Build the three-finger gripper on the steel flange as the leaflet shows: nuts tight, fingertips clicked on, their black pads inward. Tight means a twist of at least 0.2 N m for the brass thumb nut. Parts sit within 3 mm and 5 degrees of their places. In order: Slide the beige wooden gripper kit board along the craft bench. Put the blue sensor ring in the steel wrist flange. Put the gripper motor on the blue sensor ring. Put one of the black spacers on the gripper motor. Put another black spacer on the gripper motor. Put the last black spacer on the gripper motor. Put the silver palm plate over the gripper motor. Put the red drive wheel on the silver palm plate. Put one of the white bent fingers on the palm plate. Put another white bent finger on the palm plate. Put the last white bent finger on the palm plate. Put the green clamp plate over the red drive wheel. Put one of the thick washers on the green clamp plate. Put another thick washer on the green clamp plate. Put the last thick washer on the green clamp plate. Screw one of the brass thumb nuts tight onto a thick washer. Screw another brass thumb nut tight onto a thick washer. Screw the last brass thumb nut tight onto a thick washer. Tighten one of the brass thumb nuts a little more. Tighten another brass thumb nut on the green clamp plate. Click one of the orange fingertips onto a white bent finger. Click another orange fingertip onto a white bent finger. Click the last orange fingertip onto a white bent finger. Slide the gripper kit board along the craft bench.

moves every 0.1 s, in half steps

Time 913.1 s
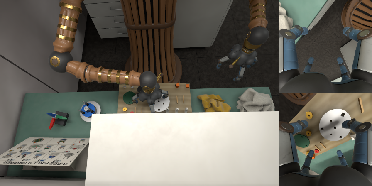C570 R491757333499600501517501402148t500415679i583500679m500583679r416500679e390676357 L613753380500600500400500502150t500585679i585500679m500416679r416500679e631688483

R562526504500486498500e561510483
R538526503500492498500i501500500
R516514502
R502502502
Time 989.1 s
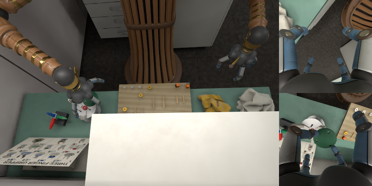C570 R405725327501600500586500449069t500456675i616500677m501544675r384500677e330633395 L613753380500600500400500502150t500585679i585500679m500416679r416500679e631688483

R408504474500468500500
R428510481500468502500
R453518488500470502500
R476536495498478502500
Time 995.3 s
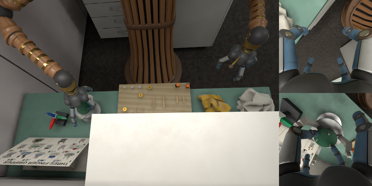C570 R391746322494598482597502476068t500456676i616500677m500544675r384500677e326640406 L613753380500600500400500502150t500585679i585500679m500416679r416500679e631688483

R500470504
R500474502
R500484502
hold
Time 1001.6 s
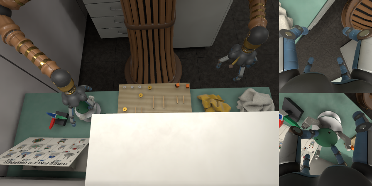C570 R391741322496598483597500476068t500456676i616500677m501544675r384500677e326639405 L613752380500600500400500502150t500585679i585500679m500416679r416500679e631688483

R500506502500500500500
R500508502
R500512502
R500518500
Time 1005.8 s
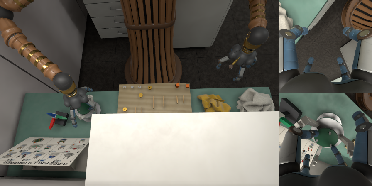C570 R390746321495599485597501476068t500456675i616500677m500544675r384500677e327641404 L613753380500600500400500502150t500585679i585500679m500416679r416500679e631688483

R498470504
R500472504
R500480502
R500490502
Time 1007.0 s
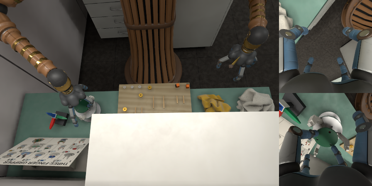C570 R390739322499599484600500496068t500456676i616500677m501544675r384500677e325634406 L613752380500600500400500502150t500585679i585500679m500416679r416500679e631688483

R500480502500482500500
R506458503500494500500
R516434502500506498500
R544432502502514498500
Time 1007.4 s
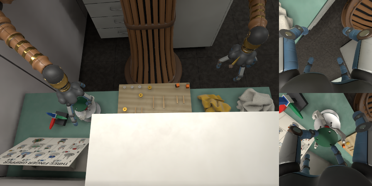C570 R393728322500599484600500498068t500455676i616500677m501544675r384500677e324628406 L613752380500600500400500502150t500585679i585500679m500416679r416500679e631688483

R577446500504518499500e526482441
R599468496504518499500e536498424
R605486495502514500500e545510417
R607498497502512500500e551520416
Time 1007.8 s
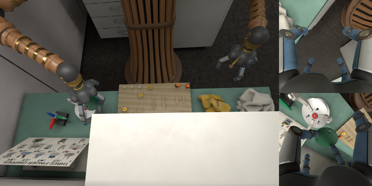C570 R414722321498599486599500485068t500456676i616500677m501544675r384500677e331627392 L613753380500600500400500502150t500585679i585500679m500416679r416500679e631688483

R607504499502514498500e557524416
R603516499502516498500e563534419
R599528498502514498500t500509496m499488495e566538424
R595544500502514498500
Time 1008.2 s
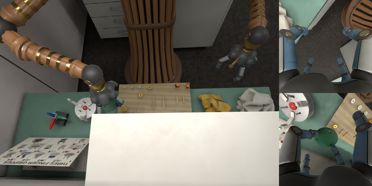C570 R437727320498599489596499474068t500456676i616500677m501544675r384500677e345634374 L613753380500600500400500502150t500585679i585500679m500416679r416500679e631688483

R587556499502516498500
R577570500500516498500
R568578501500514500500
R562582502500514500500e567560466
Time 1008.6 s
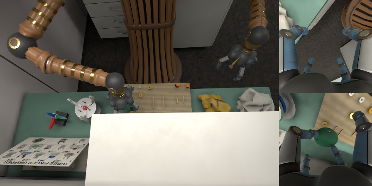C570 R454744319496600491593500462068t500456676i616500677m501544675r384500677e360648363 L613753380500600500400500502150t500585679i585500679m500416679r416500679e631688483

R561582500500514498500e564558474
R559578499500514498500e563558480
R554572501500512498500
R542554501500508498500
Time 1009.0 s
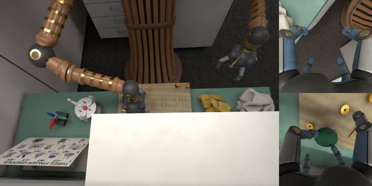C570 R467761319496600493588501453068t500456676i616500677m501544675r384500677e374660358 L613753380500600500400500502150t500585679i585500679m500416679r416500679e631688483

R526536501498506500500
R510516499
R502504502
hold
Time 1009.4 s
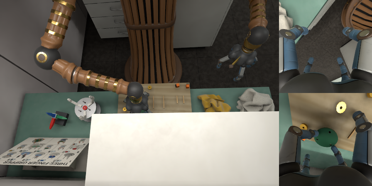C570 R470764319495600492587500451068t500456676i616500677m501544675r384500677e378664357 L613753380500600500400500502150t500585679i585500679m500416679r416500679e631688483

R498498502500500498500
hold
hold
R496506501
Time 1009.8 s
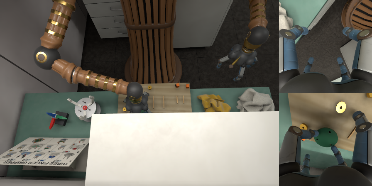C570 R470764319496600493587500451068t500456676i616500677m501544675r384500677e378664357 L613753380500600500400500502150t500585679i585500679m500416679r416500679e631688483

R496512501
R496512501
R498510504
R498508504
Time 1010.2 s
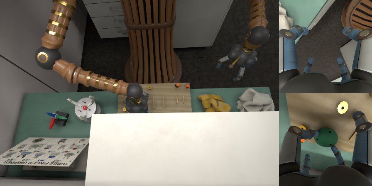C570 R469767319496600493587500451068t500456676i616500677m501544675r384500677e378666358 L613753380500600500400500502150t500585679i585500679m500416679r416500679e631688483

R498506504t500506498m499491497
R498504502t500502499m500497499
Rt500499501m500501501
Rt500498502m500502502
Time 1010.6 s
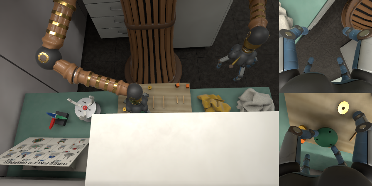C570 R469768319496600493587500451069t500455676i616500677m500544676r384500677e378666358 L613753380500600500400500502150t500585679i585500679m500416679r416500679e631688483

Rt500497503m500503503
Rt500497503m500503503
Rt500494502i506500497m500505502r495500497
Rt500487501i517500491m500511501r483500491
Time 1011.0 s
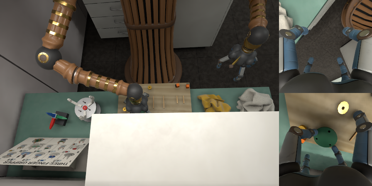C570 R469768319496600493587500451079t500450679i619500675m500549679r381500676e378666358 L613753380500600500400500502150t500585679i585500679m500416679r416500679e631688483

Rt500483500i517500490m500513500r481500489
Rt500486500i516500489m500509500r484500489
Rt500496500i514500489r488500491
Rt500503500i511500492r490500492
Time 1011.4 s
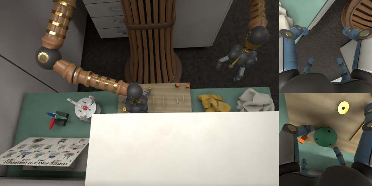C570 R469768319496600493587500451104t500436679i640500662m500560679r360500662e378666358 L613753380500600500400500502150t500585679i585500679m500416679r416500679e631688483

Rt500505500r493500494
Ri503500497
Ri501500499r498500498
hold
hold
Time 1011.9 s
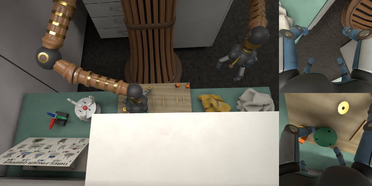C570 R469768319496600493587500451100t500440679i646500658m500560679r355500658e378666358 L613753380500600500400500502150t500585679i585500679m500416679r416500679e631688483

R500480502502500500500
R498464502504500499500e495480491
R496464501509500495500e491480495
R498472500513502492500e492488499
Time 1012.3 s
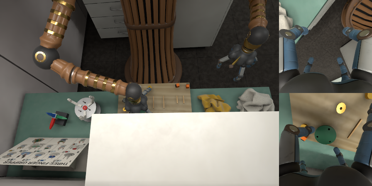C570 R469764319497600495587500451100t500440679i646500658m500560679r355500658e377663357 L613753380500600500400500502150t500585679i585500679m500416679r416500679e631688483

R498482500e498494500
R498494502504500499500
hold
hold
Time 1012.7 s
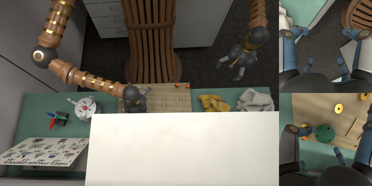C570 R469761319500600501587501451100t500440679i646500658m500560679r355500658e376662357 L613753380500600500400500502150t500585679i585500679m500416679r416500679e631688483

hold
Rt500493502m500507502
Rt500480503m500523503
Rt500465502m500539501
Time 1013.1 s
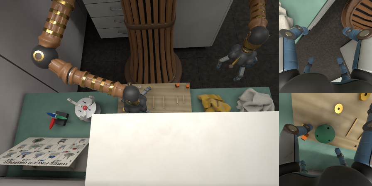C570 R469761319500600501587501451131t500425682i646500658m500576682r355500658e376662357 L613753380500600500400500502150t500585679i585500679m500416679r416500679e631688483

Rt500461498m500540498
Rt500475497m500527496
Rt500486497
Rt500493498
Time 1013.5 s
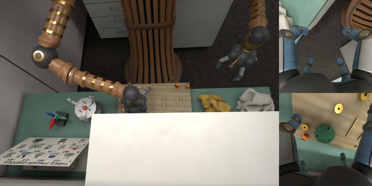C570 R469761319500600501587501451195t500391679i646500658m500609679r355500658e376663357 L613753380500600500400500502150t500585679i585500679m500416679r416500679e631688483

hold
Rt500499500
R498498502500504500500t500508500m500497500
R498498504498524500500t500514500m500492500
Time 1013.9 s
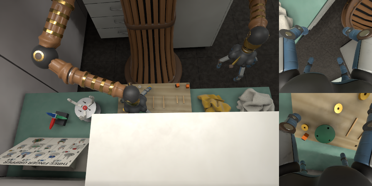C570 R469761319500600501585501447193t500394679i646500658m500607679r355500658e376663357 L613753380500600500400500502150t500585679i585500679m500416679r416500679e631688483

R496498503498546500500t500512500m500488500
R495500505500562500500t500509500m500489500
R495502505500570500500t500506500m500489500e500534518
R497504506498568500500t500504500m500489500
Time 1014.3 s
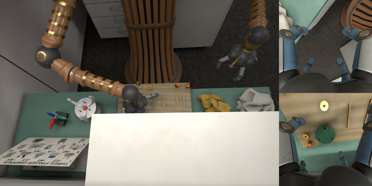C570 R469761320500600500551500414166t500407679i646500658m500592679r355500658e376669361 L613753380500600500400500502150t500585679i585500679m500416679r416500679e631688483

R498506504498560500500t500505500m500489500
R498506504498546500500t500506500m500489500e502524512
R496504503500530500500t500508500m500489500
R498502504500514500500t500508500m500489500
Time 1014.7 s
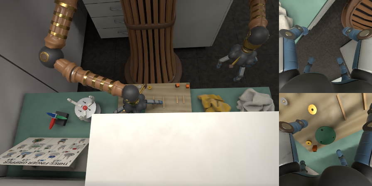C570 R468762320500600500521500402143t500415679i646500658m500578679r355500658e376675365 L613753380500600500400500502150t500585679i585500679m500416679r416500679e631688483

Rt500508500m500489500
Rt500507500m500488500
Rt500508500m500488500
Rt500508500m500495500
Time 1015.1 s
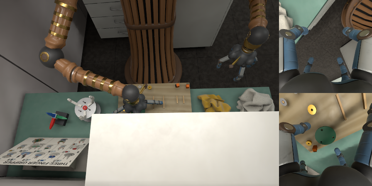C570 R468762320500600500521500402119t500425679i646500658m500564679r355500658e376675365 L613753380500600500400500502150t500585679i585500679m500416679r416500679e631688483

Rt500508500m500495500
Rt500511500m500495500
Rt500511500
Rt500503499i499500501m500494499r501500501
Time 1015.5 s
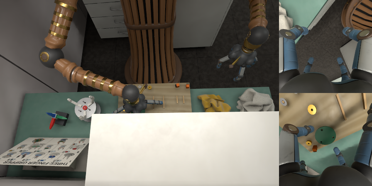C570 R468762320500600500521500402102t500438679i646500658m500560679r355500658e376675365 L613753380500600500400500502150t500585679i585500679m500416679r416500679e631688483

Rt500501500i500500499m500499500r499500500
Rt500502500i500500499m500501500
Ri501500499
hold
Rt500501500
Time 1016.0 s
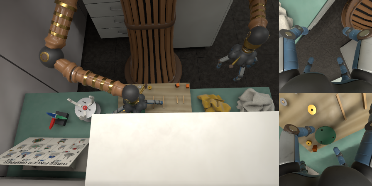C570 R468762320500600500521500402100t500440679i646500657m500559679r354500657e376675365 L613753380500600500400500502150t500585679i585500679m500416679r416500679e631688483

hold
R498502502t500499500m500501500
R498514502500500498500
R498524502
R498526502
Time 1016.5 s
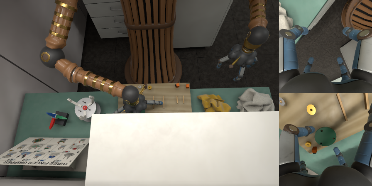C570 R468765320500600500521500402101t500439679i646500657m500560679r354500657e376677366 L613753380500600500400500502150t500585679i585500679m500416679r416500679e631688483

R500524504
R500522504500500500500
R500516502
hold
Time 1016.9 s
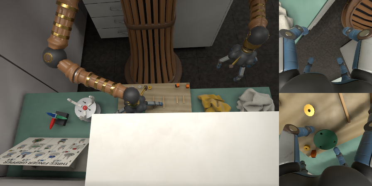C570 R469770320500600500521500402101t500439679i646500657m500560679r354500657e377679366 L613753380500600500400500502150t500585679i585500679m500416679r416500679e631688483

R498500502
Rt500501500m500499500
Rt500507500m500493500
Rt500512500m500488500
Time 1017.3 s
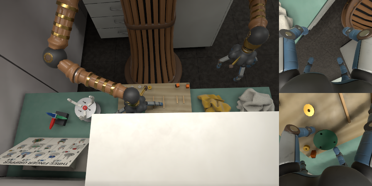C570 R469770320500600500521500402093t500444679i646500657m500556679r354500657e377679367 L613753380500600500400500502150t500585679i585500679m500416679r416500679e631688483

Rt500512500m500489500
Rt500504499i499500501m500494499r502500501
Rt500509497i494500505m500485495r506500505
Rt500516494i492500506m500475491r508500506
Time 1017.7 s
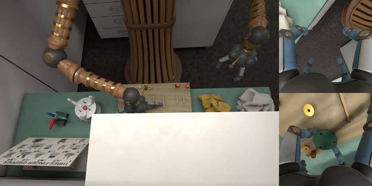C570 R469770320500600500521500402082t500449679i643500660m500551678r358500660e377679367 L613753380500600500400500502150t500585679i585500679m500416679r416500679e631688483

Rt500518493i492500506m500474490r508500506
Rt500520494i492500506m500473491r508500506
R498490502t500519494i492500505r508500505
R498478502i492500505r508500505e497486492
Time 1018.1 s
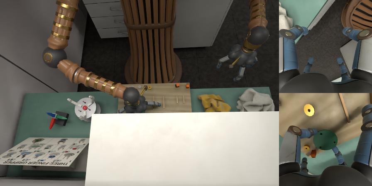C570 R469769320500600500521500402081t500450678i632500667m500550678r368500668e377679367 L613753380500600500400500502150t500585679i585500679m500416679r416500679e631688483

R498466502i492500505r508500505e495480489
R498458502i493500504r507500504
R498468502i493500504r507500504
Ri494500504r507500504
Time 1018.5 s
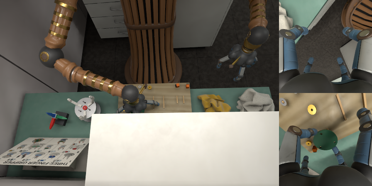C570 R468762320500600500521500402081t500450678i624500672m500551678r377500673e375675365 L613753380500600500400500502150t500585679i585500679m500416679r416500679e631688483

Ri495500503r506500503
Ri494500503r506500503
Ri494500503
R483484504500498500500
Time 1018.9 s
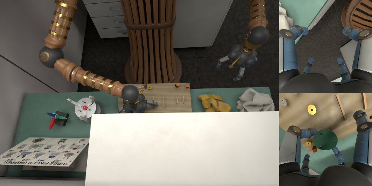C570 R468762320500600500522500402081t500450678i617500676m500551678r383500676e375675365 L613753380500600500400500502150t500585679i585500679m500416679r416500679e631688483

R463464503500496500500
R445446503500494500500
R435436504500492500500e446460515
R429430503500492500500e441452517
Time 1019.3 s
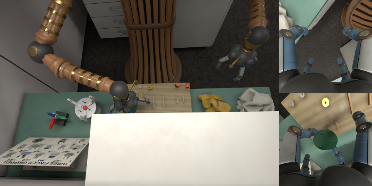C570 R456750320500600499527499404081t500450678i615500677m500550678r384500676e365669368 L613753380500600500400500502150t500585679i585500679m500416679r416500679e631688483

R429428503502492500500e443450519
R429430503502492500500e447454524
R427430503502492500500e448454526
R423434502502494500500e448454530
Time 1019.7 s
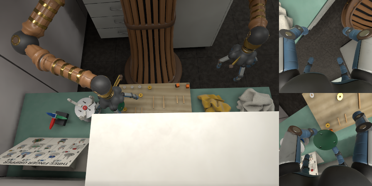C570 R440735321501600500532500405081t500450678i615500677m500550678r384500676e352659374 L613753380500600500400500502150t500585679i585500679m500416679r416500679e631688483

R421438502502492500500e449456534
R417448504500492500500e450460542
R411458505500492502500e452464546
R405472504502492502500e453470551
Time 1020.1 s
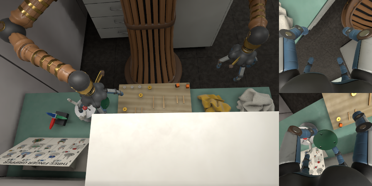C570 R421724321500600500538500408081t500450678i615500677m500550678r384500676e340650384 L613753380500600500400500502150t500585679i585500679m500416679r416500679e631688483

R403488504502492500500e457478555
R401502504500492500500e460486560
R403512504500492502500e467492556
R409528505500492502500e473498551
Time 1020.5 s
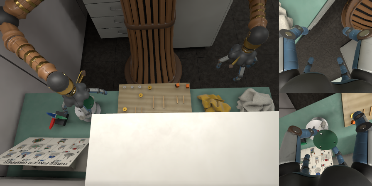C570 R400726322500600500544500410081t500450678i615500677m500550678r384500676e331646398 L613752380500600500400500502150t500585679i585500679m500416679r416500679e631688483

R419542504500492502500
R445550503500494502500
R475554503
R492550503
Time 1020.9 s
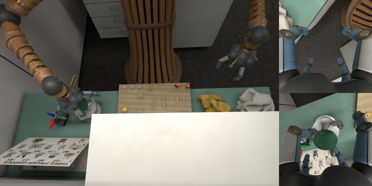C570 R390737322500600500548500412081t500450678i615500677m500550678r384500676e329650405 L613752380500600500400500502150t500585679i585500679m500416679r416500679e631688483

R500540504500500500500
R502524502
hold
hold
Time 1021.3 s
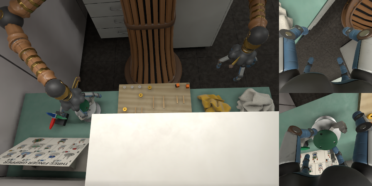C570 R390742322500600500548500412081t500450678i615500677m500550678r384500676e330654406 L613752380500600500400500502150t500585679i585500679m500416679r416500679e631688483

hold
hold
R502504502
R502508502
R502508502498500500500
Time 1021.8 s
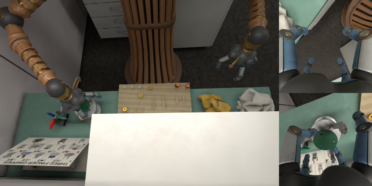C570 R390743322500600500548500412081t500450678i615500677m500550678r384500676e330654405 L613753380500600500400500502150t500585679i585500679m500416679r416500679e631688483

R500506502
R500506502
R500508500e503498492
R502512500
